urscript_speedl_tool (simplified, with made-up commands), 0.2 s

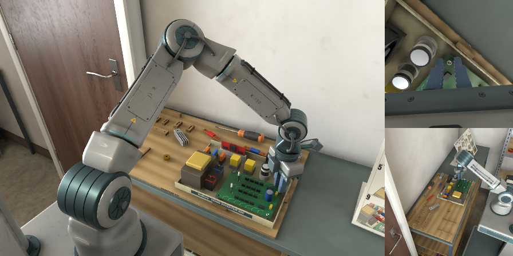R 251 658 622, 0 100 0, 26 0 -97, 16. Base. Camera 702, -1 57 82, 100 2 0

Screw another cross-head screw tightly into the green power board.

speedl(in_tool([0.001, 0.003, -0.020, -0.01, 0.00, -1.88]), a=5)
rq_move(217)
set_base([0.000, 0.000, 0.00])
